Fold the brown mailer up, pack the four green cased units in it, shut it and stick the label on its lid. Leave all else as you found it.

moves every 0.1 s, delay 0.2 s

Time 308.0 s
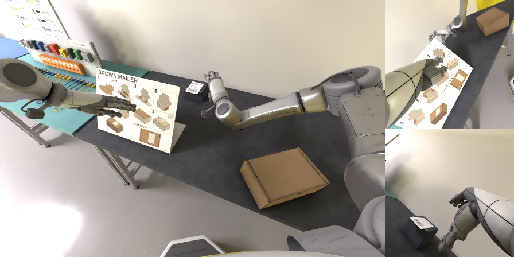C549 R518611409486560579489420559104t509490633i525613635m507613636r489613631e602561328 L423601337500600500420500440040t530396601i529345605m505335610r481344605e358515259

hold
hold
hold
hold
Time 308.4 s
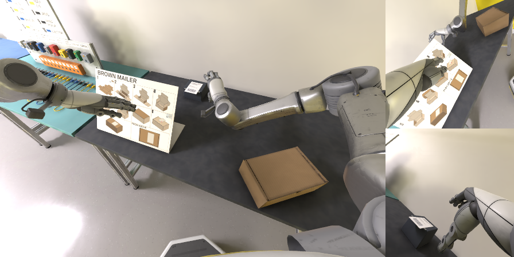C549 R517612409486560579489420559104t509490633i525613635m507613636r489613631e601561329 L422601337500600500420500440040t530396601i529345605m505335610r481344605e357515259

R494504502t500503501i500498501r500499500
R486509507t501506501i500495501m500496500r500496500
R482512510t501509501i500491501m500492500r500492500
R482512509501500500500t502511500i500491500m500490500r500490500
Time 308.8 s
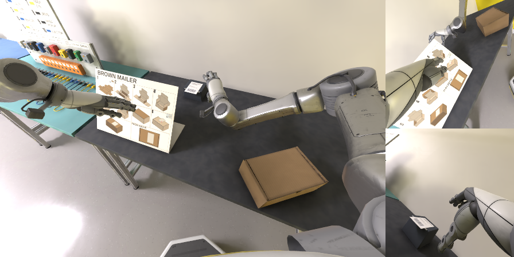C549 R515613410486560579489420559104t509491633i525612635m507612636r489613631e600562330 L422601337500600500420500440040t530396601i529345605m505335610r481344605e357515260

R483511508t502510500m500489500r500490500e480510507
R484510508501499501500t502509500i500495499m500489500r500490500e479510507
R483510508t501509500i500493500m500489500r500489500e479511506
R484512508t502510500i500490500m500489500r500489500
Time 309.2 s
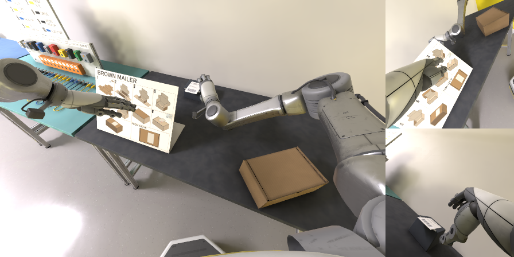C549 R508618415486560579489420558080t511504634i525600636m507600636r489601631e592567332 L422601337500600500420500440040t530396601i529345605m505335610r481344605e357515259

R484511509t502510500i500490500m500489500r500489500
R484510509t500503500i500490500m500495500r500495500
R488506505t500502500i500497500m500496500r500496500
R495503501501500500500t500502500i500496500
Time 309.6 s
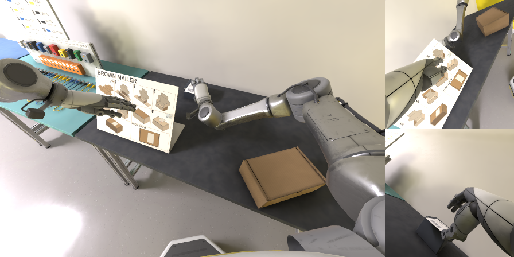C549 R501623419485559579489419558056t513516634i525589636m506586636r489587631e584572334 L422601337500600500420500440040t530396601i529345605m505335610r481344605e357515259

Rt500506499i500497499m500496499
R501499499t500500499i500498500m500499500
Rt500502500i500498500
Rt500499500i501500500m500501500
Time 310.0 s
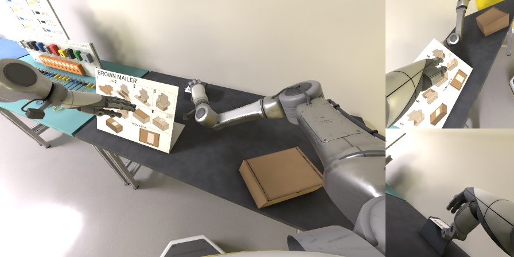C549 R498625420485559580489419558048t513519634i524583635m506583635r489585631e580575335 L422601337500600500420500440040t530396601i529345605m505335610r481344605e357515259

hold
Rt500499500i500501500
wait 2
R500506504501500501500t500503500i500496500m500497500r500496500
R499513509503500501500t501504500i500495500m500495500r500495500e487511500
R498516511504500500500t501504500i500495500m500495500r500495500
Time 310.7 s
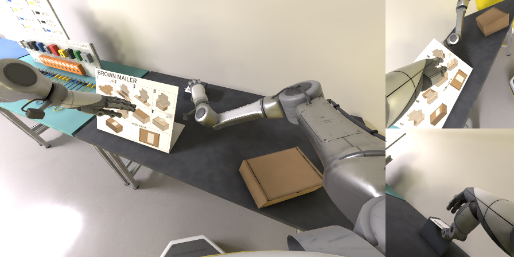C549 R498625420485558580489419557049t513518634i525584636m506583635r489585631e580575335 L422601337500600500420500440040t530396601i529345605m505335610r481344605e357515259

R498514511504500500500t501504500i500495500m500495500r500495500
R499513511503500501500i500495500m500495500r500495500
R499510512t500503500i500495500m500495500r500495500
R499506513t500503500i500494500m500495500r500495500
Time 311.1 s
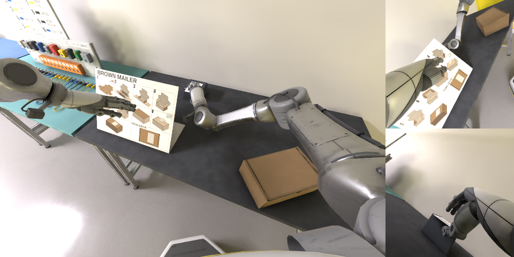C549 R497631425484554583490416553038t514523634i525577636m506577635r489578631e575580335 L422601337500600500420500440040t530396601i529345605m505335610r481344605e357515259

R497502513501500500500t500503500i500494500m500495500r500495500
R498501514t500503500i500494500m500495500r500495500
R498501514t501503500i500494500m500495500r500495500
R499499509t501504500i500494500m500495500r500495500
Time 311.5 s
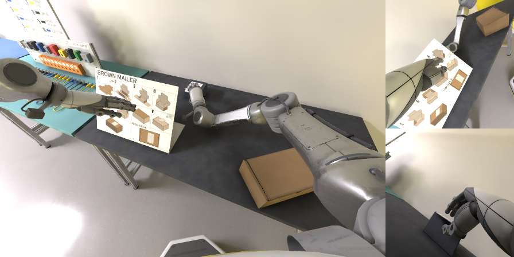C549 R496634432484553583490415552028t515526634i525570636m506571635r489572631e569584334 L422601337500600500420500440040t530396601i529345605m505335610r481344605e357515259

R500498503i500494500m500495500r500495500
Rt501504501i500494500m500495500r500495500
Rt501504501i500494500m500495500r500495500
R501499499t501504500i500494500m500495500r500495500
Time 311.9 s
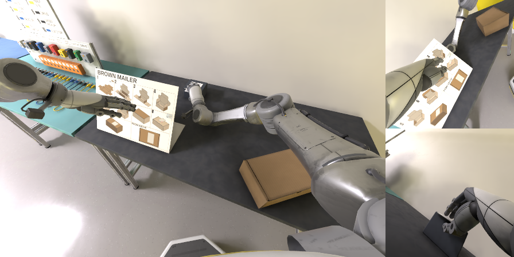C549 R495635435484553583490415552016t515530634i525562636m506564635r489565631e566585334 L422601337500600500420500440040t530396601i529345605m505335610r481344605e357515259

Rt501506500i500495500m500495500r500495500
Rt501506500i500498499m500495500r500495500
Rt501505500m500496500r500495500
Rt501506500m500499500
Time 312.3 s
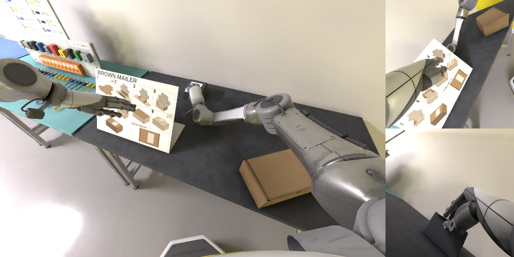C549 R495634435484553583490415552006t516536634i525557637m506558636r489559632e566585335 L422601337500600500420500440040t530396601i529345605m505335610r481344605e357515259

Rt501506500
hold
R501499500m500497499e495498501
R501494498t501509497i499496499m500495498r500498499
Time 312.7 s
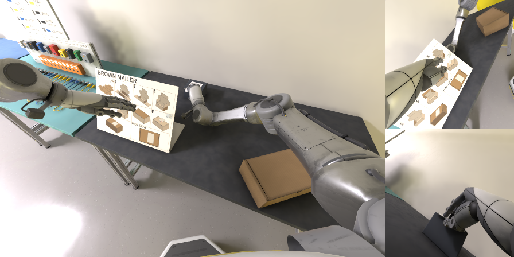C549 R495635435484553583490415552003t517539635i525558636m507558636r489556632e566585335 L422601337500600500420500440040t530396601i529345605m505335610r481344605e357515260

R502489495t502515494i498492497m500493497r500497499
R503485493t502518493i497489496m499493497r500497499
R503481490t501516494m499494497
R504476491t501514495i498489496m499493497
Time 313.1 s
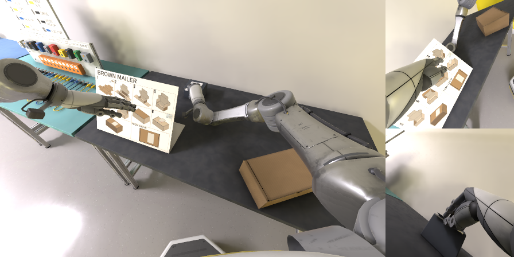C549 R495632434484553583490415552000t517544634i525557635m507557636r489554631e567583335 L422601337500600500420500440040t530396601i529345605m505335610r481344605e357515259

R505473492t500514495e512482503
R507471492t500514495r500499500e515479502
R508470490t500514495e517480501
R512470487t500515495e519481500
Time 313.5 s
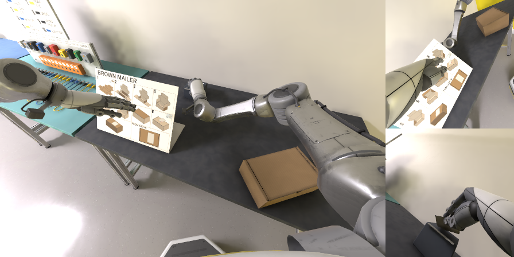C549 R497622431484553583490415552000t518544634i525556635m506556636r489552631e573577336 L422601337500600500420500440040t530396601i529345605m505335610r481344605e357515259

R516473482t500515495e522481498
R521474478t500515495r500499500
R524477474t500514494
R527478472t500514494
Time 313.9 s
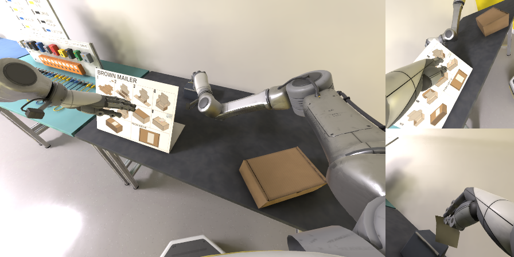C549 R502610425484553583490415552000t517544634i525556635m506556636r489551631e582568336 L422601337500600500420500440040t530396601i529345605m505335610r481344605e357515259

R527480473t499514494e530483489
R518487482t499514495r500499500
Rt499514495i498491496
Rt499514495
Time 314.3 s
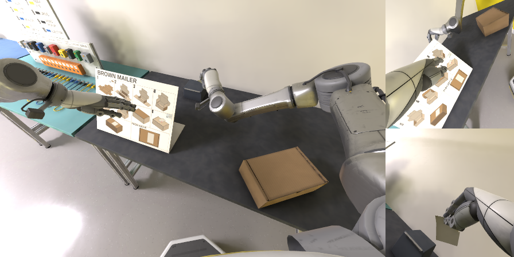C549 R512602414484553583490415552000t517544634i525555635m506556636r489551631e596560331 L422601337500600500420500440040t530396601i529345605m505335610r481344605e357515259

R500500500t499514495
Rt499514495
Rt499514495r500499500
Rt498514495
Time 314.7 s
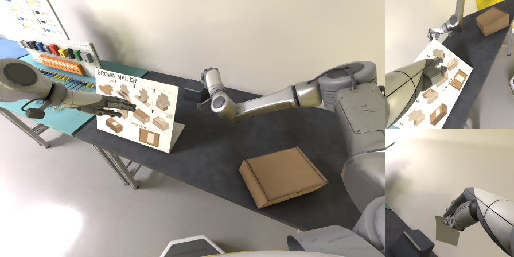C549 R513601413484553583490415552000t517544634i524555635m506556636r489550631e598559331 L422601337500600500420500440040t530396601i529345605m505335610r481344605e357515259

Rt498514495
R501499499t498514495
Rt498514495
Rt498514495
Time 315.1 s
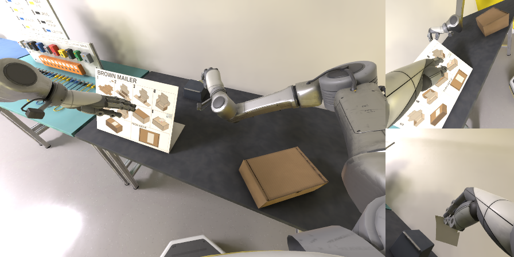C549 R513601413484553583490415552000t517544634i524555635m506556636r489549631e598559331 L422601337500600500420500440040t530396601i529345605m505335610r481344605e357515259

Rt498514495
Rt497514495 B499499501
Rt497514495 B495494502
Rt497514495 B488488504
Rt497514495m500494496 B482481507
Rt497514495 B476475510
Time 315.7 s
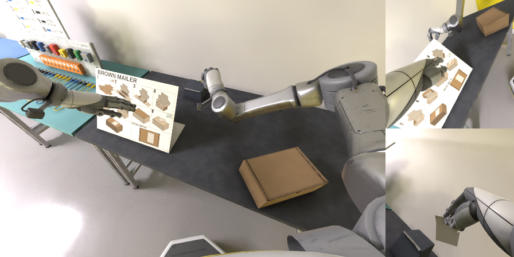C549 R513601413484553583490415552000t517544634i524555635m506556636r489549631e599559330 L423601337500600500420500440040t530396601i529345605m505335610r481344605e358515259

Rt497514495 B470468512
Rt497514495 B465463513
Rt496513495 B462459515
Rt496513495 B458455517
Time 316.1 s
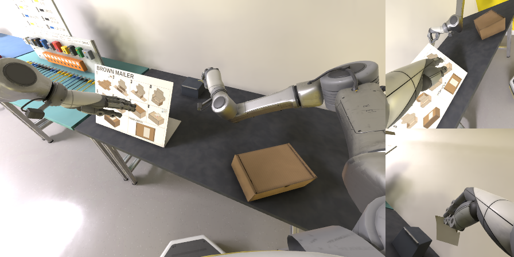C549 R514601413484553583490415552000t517544634i524555635m507556635r489549631e599559330 L423601337500600500420500440040t530396601i529345605m505335610r481344605e358515259

Rt496513495 B455451518
Rt496513495 B453449518
Rt496513495m499494497 B451448519
Rt496513495 L502499499 B451448519
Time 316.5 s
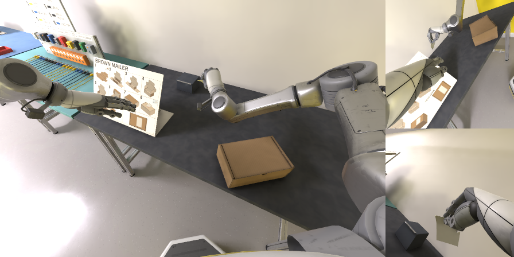C549 R513601413484553583490415552000t517544634i524555635m507556635r489549631e599559330 L423601337500600500420500440040t530396601i529345605m505335610r481344605e357515259

Rt496513495 B451447519
Rt495513495 B453449519
Rt495513495 B454451518
Rt495513495 B457454517
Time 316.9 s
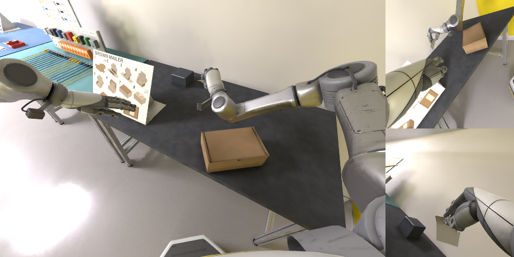C549 R513601413484553583490415552000t517544634i524555635m506556635r489549631e600559330 L422601337500600500420500440040t530396601i529345605m505335610r481344605e360515257

Rt495513495 B461458515
Rt495513495 B465463513
Rt495513495 B469467512
Rt495513495 B475473510
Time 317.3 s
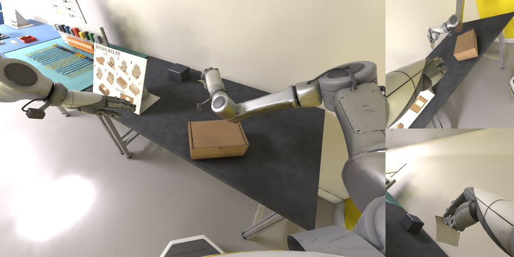C549 R513601414484553583490415552000t517544634i524555635m506556635r489549631e597559331 L422601338500600500420500440040t530396601i529345605m505335610r481344605e356515260

Rt495513495 B481479508
Rt495513495 B487486505
Rt495513495 B493493503
Rt495513495
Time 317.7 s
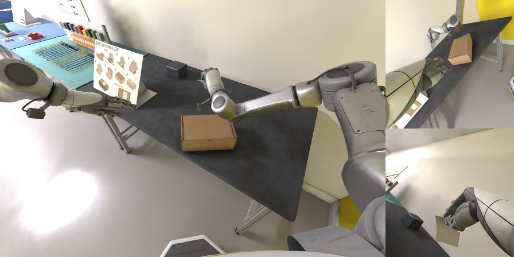C549 R513601414484553583490415552000t517544634i524555635m506556635r489549631e597559331 L422601338500600500420500440040t530396601i529345605m505335610r481344605e356515260

Rt495513495
Rt495513495
Rt495513495
Rt495513495
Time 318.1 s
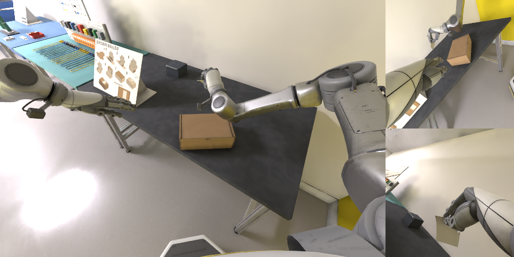C549 R513602414484553583490415552000t517544634i524555635m506556635r489549631e598559331 L422601338500600500420500440040t530396601i529345605m505335610r481344605e357515260

Rt495513495
Rt495513495
Rt495513495
Rt495513495
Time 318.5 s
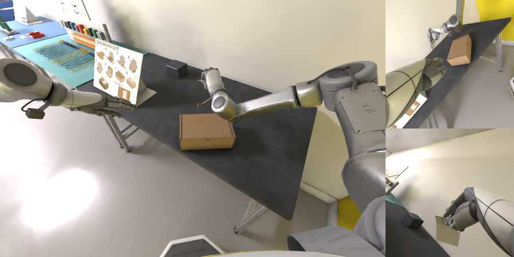C549 R513601413484553583490415552000t517544634i524555635m506556635r489549631e598559331 L422601337500600500420500440040t530396601i529345605m505335610r481344605e357515260

Rt495513495
R502499495500499501500t495513495 L505500501500501500500
R504500480500497504500t495513495 L519507511500503501500
R506501465500494506500t495513495e518503490 L534513521499506502500
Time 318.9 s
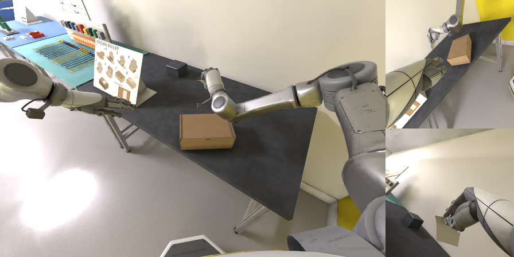C549 R513601413484553583490415552000t517544634i524555635m506556635r489549631e598559331 L422601337500600500420500440040t530396601i529345605m505335610r481344605e357515259

R508503459500493507500t495513495e522504487 L543516525499508502500
R508503457500493508500t495513495e521503487 L544516526500508502500
R507502456500492508500t495513495e520506486 L543516525500508501500
R506501456500492508500t495513495e519505486 L542516524500508501500
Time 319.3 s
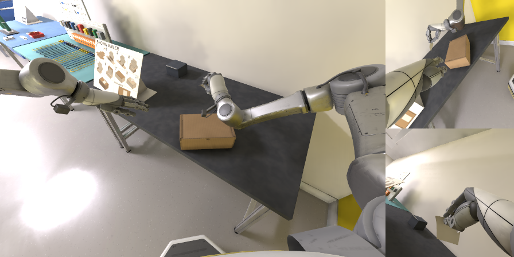C549 R514602401475552582493415551000t517543634i524555635m506556635r489549631e605560327 L434606345498600498416497446040t530396601i529345605m505335610r481344605e364516275

R506502456500492508500t495513495m500495498e519507485 L542516525500508502500
R506503457500492508500t495513495e517506486 L541516525500507502500
R507504457500492508500t495513495e515508486 L540516524500507501500
R507503457500493508500t495513495e515505487 L534513520500506501500
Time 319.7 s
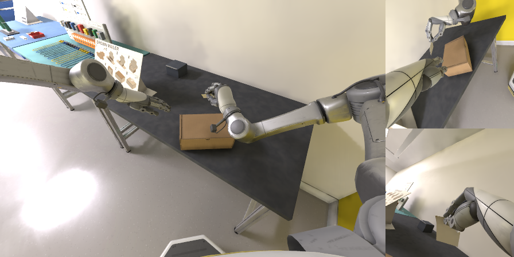C549 R516603383460548578497414551000t517543634i524555635m506556635r489549631e614562320 L451613356495600497410494456040t530396601i529345605m505335610r481344605e378521294

R505502456500492508500t495514495 L520507511501504500500
R504502460500493507500t495514495 L506501503
R502501475500495504500t495513495
Rt495513495 L498499499501500500500
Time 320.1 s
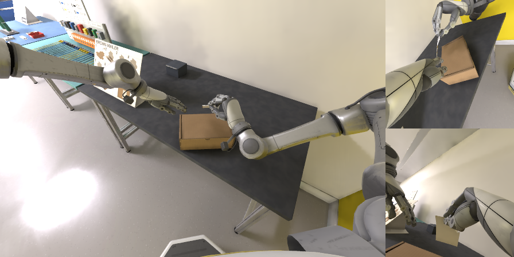C549 R518604365447543573502414551000t517543634i524555635m506556636r489549631e620564314 L464619364493600496407492464040t530396601i529345605m505335610r481344605e389527305

Rt495513495
R499500500t495514495
Rt495514495
Rt495513495
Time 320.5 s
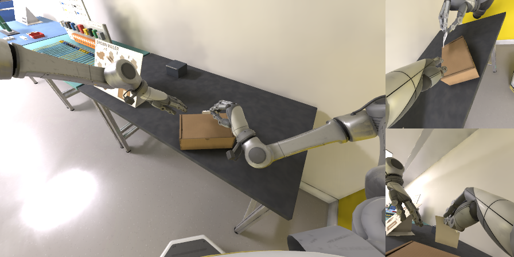C549 R519604359443541571502414551000t517543634i524555635m506556636r489549631e623565312 L465619365493600498407493464040t530396601i529345605m505335610r481344605e389528306

R498498497t495513495
R498499498t495513495
Rt495513495
Rt495513495
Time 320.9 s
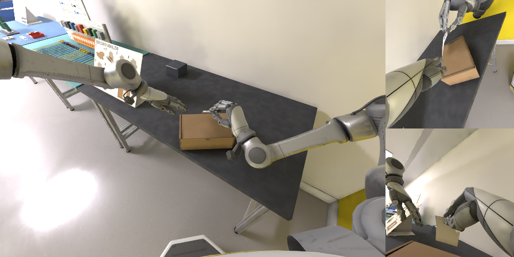C549 R519604359443541571502414551000t517543634i524555635m506556636r489549631e623566312 L465619365493600498407493464040t530396601i529345605m505335610r481344605e389527305

Rt495513495
Rt495513495m500494497 L500499498
R499504500t495513495
R499514504t495514495e493507505
R499520505t495514495e491511506 L502500499
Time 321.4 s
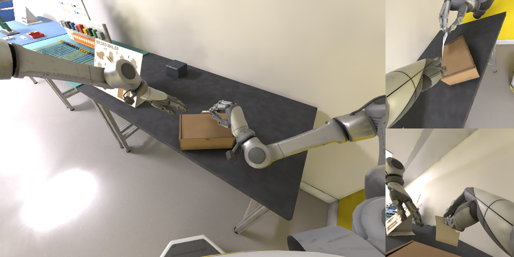C549 R519604359443541571502414551000t517543634i524555635m506556636r489549631e622566312 L465619365493600498407493464040t530396601i529345605m505335610r481344605e389527305

R500520502t495514495m499495497e493513503 L506501499
R500518496t495514495e494513502 L516503498
R501516491t495513495 L529504496
R500515488t495513495 L537507495
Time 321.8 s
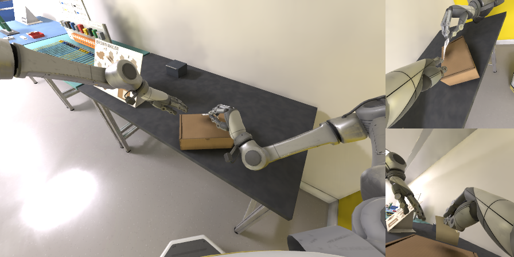C549 R519612361443541571503414551000t517543634i524555635m507555636r489549631e620570313 L466619365493600498407493464040t530396601i529345605m505335610r481344605e390527306

R500515488t495513495 L539507496
R500517489t495513495 L536508497
R500517491t495513495 L533508497
R499514492t495513495 L527510497
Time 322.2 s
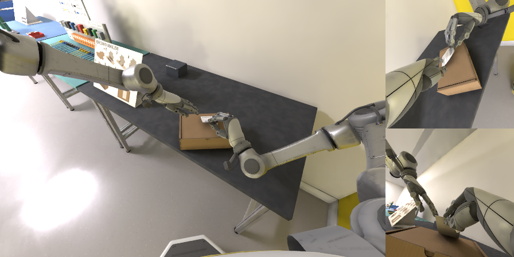C549 R519619357443541571502414551000t517543634i524555635m506556636r489549631e619575313 L480622364493600497407493464040t530396601i529345605m505335610r481344605e401527312

R499511494t495513495e495508501 L519512496
R499507496500500500500t495513495e496504502 L511515497
Rt495513495m500494497r500498499e496502502 L504517498
Rt495513495 L500519498
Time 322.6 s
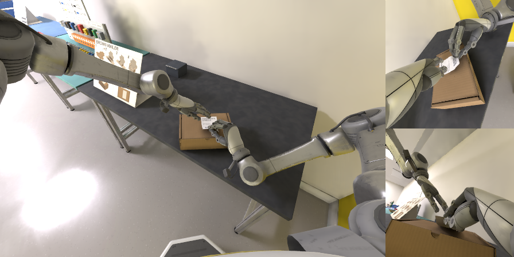C549 R519625354443541571503414551000t517544634i524555635m506556636r489550631e618580312 L492627363493600497407492464040t530396601i529345605m505335610r481344605e410529316

Rt495513495r500497498 L499519498
Rt495513495 L499518499
Rt495513495 L499520498
Rt495513495 L499518498
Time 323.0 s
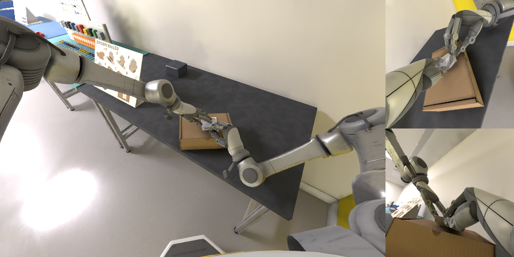C549 R519626354443540571503414551000t517544634i524555635m507556636r489551631e618581313 L493635363493600498407493464040t530396601i529345605m505333609r481344605e412535318

Rt495513495 L500514498
Rt495514495
Rt495514495 L501510498i499503504r500503503
Rt495513496m500496498 Lm499507508r500503504
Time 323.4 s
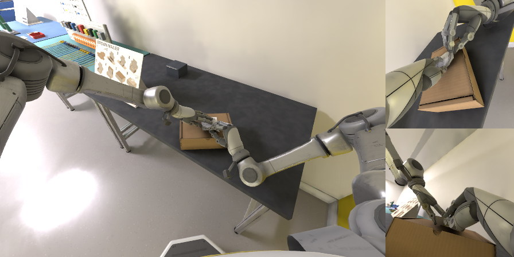C549 R519626355443541571502414551000t517543634i524555635m507555635r489551631e618581313 L493638364499600501407499464042t531395600i529343602m505329603r481342603e409541318

Rt498506498i499496498m500498499r500498499 Li499504505m499507509
R500499500t500500499i500501500m499500500r500501500 Lm499508510
R500498500t500499500m500501500 Lt499502502m498508510r500504505
Ri500501500r500501500 Lm498510511r500504504
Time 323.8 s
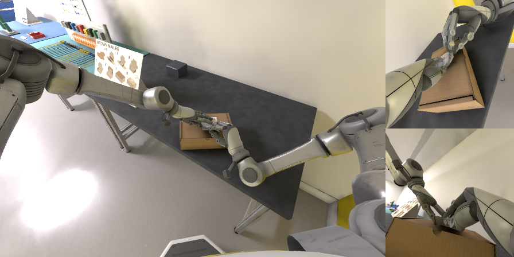C549 R519626355443541571502414551000t517543634i524555635m507555636r488551631e618581313 L493638364500600501407500464042t531394600i529343602m505330604r481342603e408542318

R501497499t500499500i500501500m500502500r500501500 Li499504505m498510512
R501497499500501500500i500502500m500502500r500502500 Lm498511512r500503504
Rt499496499i500506500m500506500r500506500 Li499504504m498511512r500503504
R500498499t499492499i500510500m500511500r500508500 Lt500500501i499504504m498512514r500504504
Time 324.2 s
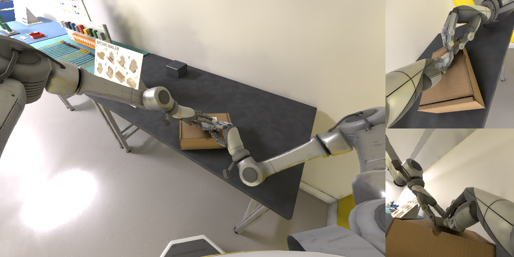C549 R519626355443541571502414551000t517540635i524556635m507557636r488552631e618580313 L494638364500600501407501464042t530395601i529344604m505330605r481343604e408542318

Rt499492499m500509500r500513500 Li499504504m498512513r501504504
Rt499494499i500506501 Lt500501501m498513514r501503503
R501499498r500507500 Lt500502502m498514515
R501499496 Lt500501501m498515515
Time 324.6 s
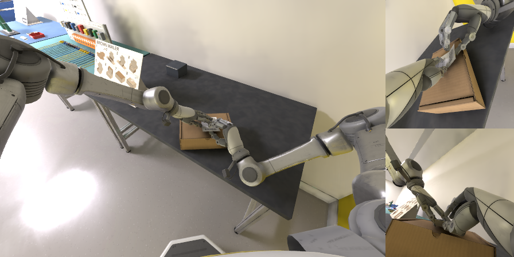C549 R519625355443541572503414551018t515531634i524565635m507566635r488561631e618580313 L494638364500600502407501464041t530395601i529345604m505331606r481344605e408541318

R501499493 Lm498516516
R501499489t500502500
R501498485t501503500 L498511497m497516516
R500498483t501504500 Lm496516516
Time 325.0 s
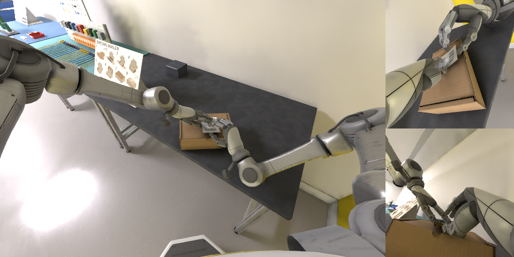C549 R519625354444541572503414551024t515527634i524568636m507568635r488568631e618581313 L494638364501600502407501464041t530396602i529345605m505332607r481344606e408541318

R501498484 Lm495517517
R501500488t500503501 Lt500499500m495517517
R500501493e499501501 Lm495518518
R499500497t500502500 Li500502502m495519518
